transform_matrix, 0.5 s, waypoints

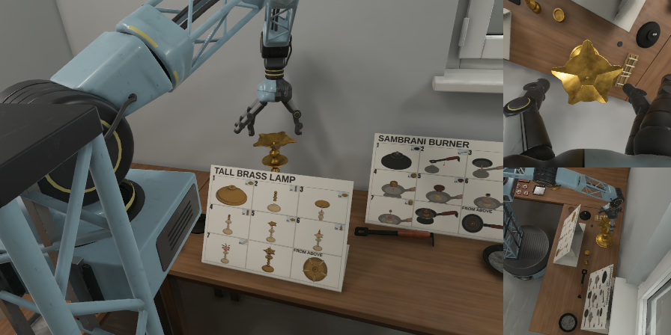R 837 -119 287, -9 3 -100, -23 97 5, 136, tips 0 -81 176, 30 125 157, 0 78 178, -30 125 157. Camera -279 -336 805, 83 23 -50, 22 -97 -7
matrix: -0.969 -0.229 -0.090 0.837 -0.232 0.972 0.026 -0.119 0.081 0.046 -0.996 0.287; gripper: 0.136; thumb: 0.000 -0.081 0.176; index: 0.030 0.125 0.157; middle: 0.000 0.078 0.178; ring: -0.030 0.125 0.157

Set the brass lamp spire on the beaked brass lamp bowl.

matrix: -0.998 0.034 -0.050 0.816 0.033 0.999 0.019 -0.160 0.050 0.018 -0.999 0.301; gripper: 0.102; thumb: 0.000 -0.067 0.175; middle: 0.000 0.057 0.178
